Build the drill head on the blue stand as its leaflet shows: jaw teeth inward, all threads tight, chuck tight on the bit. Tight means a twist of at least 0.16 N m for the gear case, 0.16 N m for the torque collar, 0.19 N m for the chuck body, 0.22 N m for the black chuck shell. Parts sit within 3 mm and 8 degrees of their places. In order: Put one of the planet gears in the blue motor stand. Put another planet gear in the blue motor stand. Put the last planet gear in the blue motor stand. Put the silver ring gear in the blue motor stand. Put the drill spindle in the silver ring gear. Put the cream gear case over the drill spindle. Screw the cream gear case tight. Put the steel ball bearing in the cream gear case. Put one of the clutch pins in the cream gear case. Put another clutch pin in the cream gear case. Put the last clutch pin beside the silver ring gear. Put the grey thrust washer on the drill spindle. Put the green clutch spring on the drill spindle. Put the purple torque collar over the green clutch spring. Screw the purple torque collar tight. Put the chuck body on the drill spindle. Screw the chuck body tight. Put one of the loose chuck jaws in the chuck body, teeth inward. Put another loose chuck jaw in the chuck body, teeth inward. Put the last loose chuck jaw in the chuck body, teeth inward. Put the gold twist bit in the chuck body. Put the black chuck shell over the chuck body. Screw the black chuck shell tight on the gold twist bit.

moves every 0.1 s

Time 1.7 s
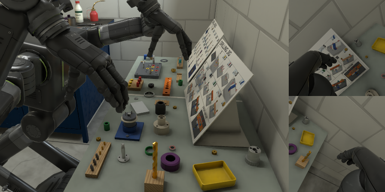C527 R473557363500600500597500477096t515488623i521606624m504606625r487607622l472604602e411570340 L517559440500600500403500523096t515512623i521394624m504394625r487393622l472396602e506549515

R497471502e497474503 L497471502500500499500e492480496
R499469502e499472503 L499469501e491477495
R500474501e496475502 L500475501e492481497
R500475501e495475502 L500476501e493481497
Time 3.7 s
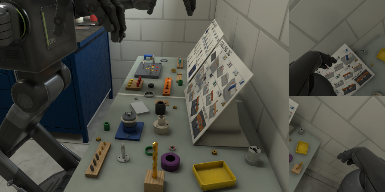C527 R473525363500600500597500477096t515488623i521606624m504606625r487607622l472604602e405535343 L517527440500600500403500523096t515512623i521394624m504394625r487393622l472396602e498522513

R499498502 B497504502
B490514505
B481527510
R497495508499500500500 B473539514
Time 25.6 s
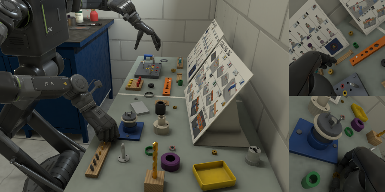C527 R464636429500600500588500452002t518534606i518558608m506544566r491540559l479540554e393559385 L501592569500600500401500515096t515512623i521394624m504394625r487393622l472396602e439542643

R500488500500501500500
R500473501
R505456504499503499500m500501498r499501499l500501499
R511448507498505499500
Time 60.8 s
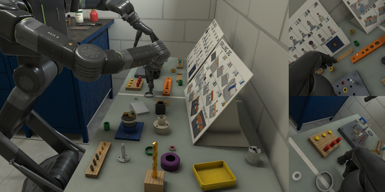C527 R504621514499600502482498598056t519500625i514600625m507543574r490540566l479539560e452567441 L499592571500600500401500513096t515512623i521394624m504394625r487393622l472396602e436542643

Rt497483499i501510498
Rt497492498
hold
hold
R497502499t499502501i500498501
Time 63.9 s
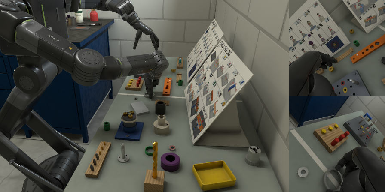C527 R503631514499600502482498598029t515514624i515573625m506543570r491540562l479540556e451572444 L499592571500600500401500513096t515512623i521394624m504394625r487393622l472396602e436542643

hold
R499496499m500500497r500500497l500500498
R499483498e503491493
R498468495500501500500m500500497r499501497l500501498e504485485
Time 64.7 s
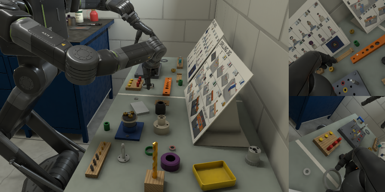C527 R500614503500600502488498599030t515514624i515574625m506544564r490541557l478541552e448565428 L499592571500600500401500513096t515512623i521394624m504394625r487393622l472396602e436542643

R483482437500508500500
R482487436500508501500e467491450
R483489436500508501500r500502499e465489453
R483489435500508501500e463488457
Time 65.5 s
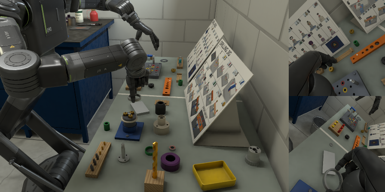C527 R487605454501600502509498600030t515514624i515574625m506545563r490543555l478542551e420557394 L499592571500600500401500513096t515512623i521394624m504394625r487393622l472396602e435542643

R488505453500504501500
R492513470500503500500
R496512487
R499505495499501500500
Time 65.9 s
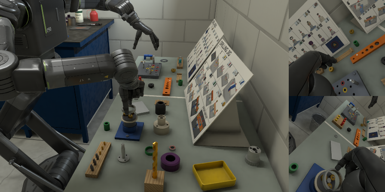C527 R483608441501600502513498599030t515514624i515574625m506545563r490543555l478542551e411556389 L499592571500600500401500513096t515512623i521394624m504394625r487393622l472396602e435542643

hold
hold
hold
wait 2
R499499501
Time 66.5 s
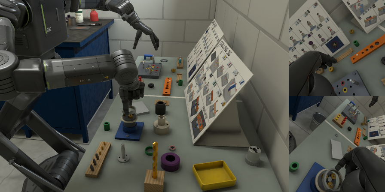C527 R484608441501600501513499599030t515514624i515574625m506545563r490543555l478542551e412556389 L499592571500600500401500513096t515512623i521394624m504394625r487393622l472396602e436542643

hold
R500499501
hold
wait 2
R499500500
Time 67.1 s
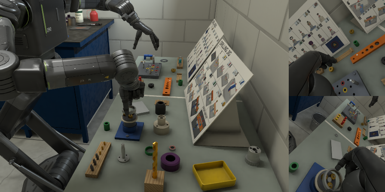C527 R484608441501600501513499599030t515514624i515574625m506545563r490543555l478542551e412556389 L499592571500600500401500513096t515512623i521394624m504394625r487393622l472396602e436542643

R499502501501500500500
R498504501501500499500
R499505502
R499505501501500499500
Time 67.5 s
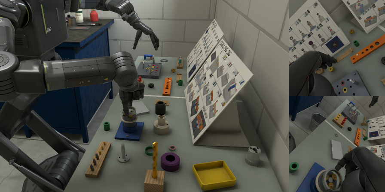C527 R484610441501600502513498599030t515514624i515574625m506545563r490543555l478542551e411557389 L499592571500600500401500513096t515512623i521394624m504394625r487393622l472396602e436542643

R499503502
R499501501
R499500500
R499501500
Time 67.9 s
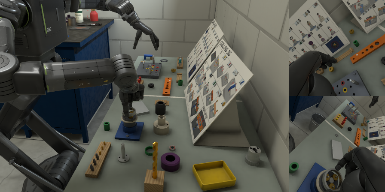C527 R484611442502600503513497599030t515514624i515574625m506545563r490543555l478542551e411557389 L499592571500600500401500513096t515512623i521394624m504394625r487393622l472396602e436542643

R499502500
R499502500
R499502500
R500502500
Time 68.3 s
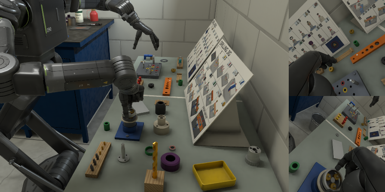C527 R483612442502600503513497599030t515514624i515574625m506545563r490543555l478542551e411558390 L499592571500600500401500513096t515512623i521394624m504394625r487393622l472396602e436542643

R500502500
R499502500
R499501500t500513499
hold
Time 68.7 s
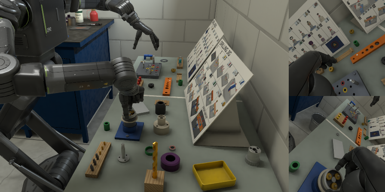C527 R483613442502600503513497599030t515514624i515574625m506545563r490543555l478542551e411558390 L499592571500600500401500513096t515512623i521394624m504394625r487393622l472396602e436542643

hold
Rt500509499i501490498
Rt500503500i500497500
Rt500499500i500501500
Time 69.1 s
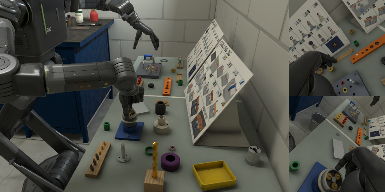C527 R483613442502600503513497599031t514514624i515574625m506545563r490543555l478542551e411558390 L499592571500600500401500513096t515512623i521394624m504394625r487393622l472396602e436542643

Rt500499500i500501500
Rt500498500i500502500
Rt500498500i500502500
Rt500495500i500507500m500500502r500499501l500499501
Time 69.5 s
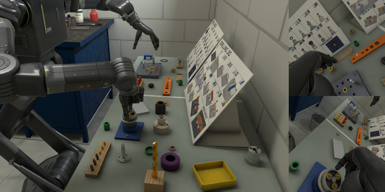C527 R483613442502600503513497599034t514511624i515576625m506545563r490543555l478542551e411558390 L499592571500600500401500513096t515512623i521394624m504394625r487393622l472396602e436542643

Rt500496500i500508500m500499506r500499502l500500503
Rt500499500m500498507r500498506l500499504
Rm500499507r500499504l501497504
R499497499m500500506r500499506l501498505
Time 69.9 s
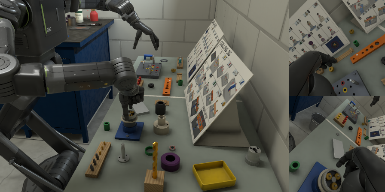C527 R483613442502600503513497599040t514509624i515584625m506543570r490541560l478540555e411558390 L499592571500600500401500513096t515512623i521394624m504394625r487393622l472396602e436542643

R499486493500502500500r500499505
R499476483501507500500
R498482462501515500500l500500501
R496497443501523500500m500500501r500500501
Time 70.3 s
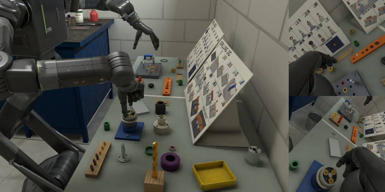C527 R483607435502600504522496597039t514509624i515584625m506543574r490540565l478539559e407555387 L499592571500600500401500513096t515512623i521394624m504394625r487393622l472396602e436542643

R495509431502528500500e462485485
R495513431502529500500e466485488
R496512441501523500500
R497510457500516500500
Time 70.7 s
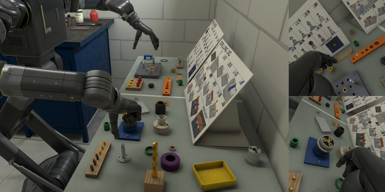C527 R481611410503600505555494583039t514509624i515584625m506543574r490540566l478539559e394550383 L499592570500600500401500513096t515512623i521394624m504394625r487393622l472396602e436542643

R499505476500508500500
hold
hold
hold
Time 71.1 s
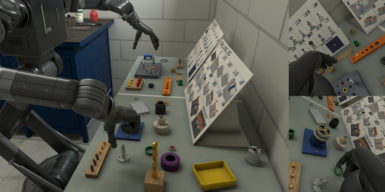C527 R481613403504600505561494579039t514509624i515584625m506543574r490540566l478539559e393549382 L499592571500600500401500513096t515512623i521394624m504394625r487393622l472396602e436542643

hold
hold
R499501501t500502500i500497500
R498503501t500508500i500492500
R498505501t500511500i500488500
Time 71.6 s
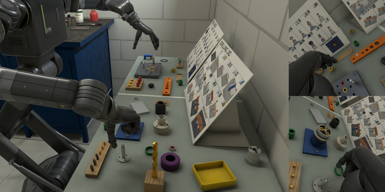C527 R481613404504600505560494579036t514511624i515581625m506543574r490540566l478539559e393550382 L499592571500600500401500513096t515512623i521394624m504394625r487393622l472396602e436542643

R499506501t500511500i500488500
R500512501t500510500i500495500
R500518501t500507500i500495500
R500522500t501503500i500496500
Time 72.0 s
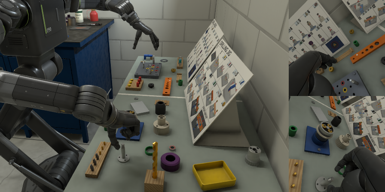C527 R481618404504600505560494579018t514524625i515571625m507543574r490540566l478539559e393551383 L499592571500600500401500513096t515512623i521394624m504394625r487393622l472396602e436542643

R500520500i500497500
R500512500t501505499i501493499m500500499r500500499
Rt500501500i500498500m499500500r500500501
Ri500501500
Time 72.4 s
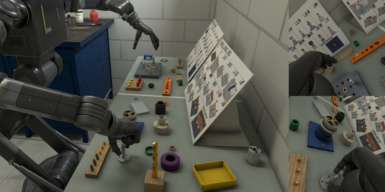C527 R481624404503600505560494579011t515527624i516565625m506543574r490540565l478539559e394554383 L499592571500600500401500513096t515512623i521394624m504394625r487393622l472396602e436542643

Ri499503500r500500501
hold
Rt500505500i500496500
hold
Rt500506500i500496500
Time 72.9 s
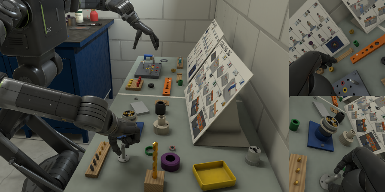C527 R481624404504600505560494579009t515530624i515564625m506543574r490540566l478539559e394554383 L499592571500600500401500513096t515512623i521394624m504394625r487393622l472396602e436542643

Rt500505500i500495500
Rt499504500i500495500
Rt500504500i501495500
R500500501i501495500
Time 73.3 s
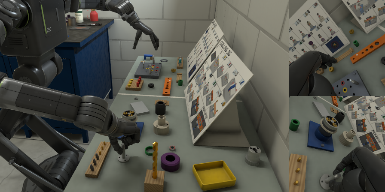C527 R481624404504600505560494579002t515534625i516559626m506543574r490540566l478539559e394554383 L499592571500600500401500513096t515512623i521394624m504394625r487393622l472396602e436542643

Rt500501500i500499500
Rt500506498i500495498m501500499r500500499
Rt501511496i501491496m501500497r500500497l501501498
Rt501513496i502489496
Ri502489496m500500497r500500497l501501497
Rm500500497r500500497
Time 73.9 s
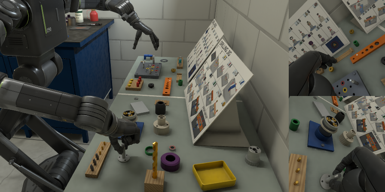C527 R481624404504600505560494579000t515536624i516558625m507543571r490540563l479540557e394554383 L499592571500600500401500513096t515512623i521394624m504394625r487393622l472396602e436542643

Rm500500497r500500497l500500498
Rm500500497r500500497l500500498
hold
Rm500500497r500500497l500501498
R500496500
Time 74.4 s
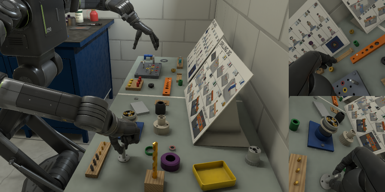C527 R481624404504600505560494579000t515536624i516558625m507544567r490540559l479541554e394554383 L499592571500600500401500513096t515512623i521394624m504394625r487393622l472396602e436542643

R500483501m500500497r500501498l500501498
R500466504
R501452517m500501498r499501499l500501498
R501448532
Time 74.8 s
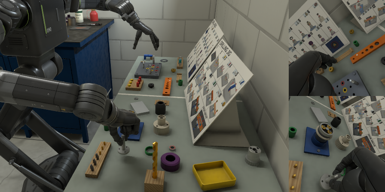C527 R481614406504600505561494579000t515536624i516558625m507544564r490541557l478542552e392550382 L499592570500600500401500513096t515512623i521394624m504394625r487393622l472396602e436542643

R503454548t502512496m500501498r500501499
R504465558e508493500
R505475565
R505482564r499501499
